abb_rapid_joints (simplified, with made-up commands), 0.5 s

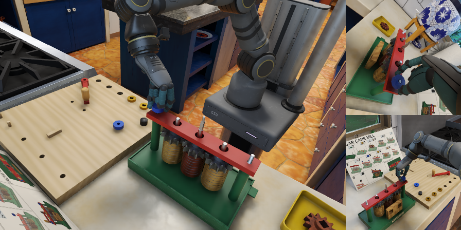R joints 27 30 18 69 29 81 -91, 528 -18 165, 0 0 -100, 26 97 0, 5, tips 0 27 105, 26 53 105, 5 37 62. Torso joints 532. Base. Camera 846 267 471, -63 -48 -61, -67 74 11
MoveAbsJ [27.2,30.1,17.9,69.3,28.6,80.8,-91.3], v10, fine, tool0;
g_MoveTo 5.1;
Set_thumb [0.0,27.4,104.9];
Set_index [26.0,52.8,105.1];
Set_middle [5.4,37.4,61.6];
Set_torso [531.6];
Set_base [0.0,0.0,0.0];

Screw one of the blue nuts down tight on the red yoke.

MoveAbsJ [27.3,30.2,17.8,69.2,28.6,80.8,-91.3], v10, fine, tool0;
g_MoveTo 0.0;
Set_thumb [13.9,33.5,101.9];
Set_index [15.2,44.8,101.5];
Set_middle [5.4,37.4,61.7];
Set_base [0.2,0.0,0.0];
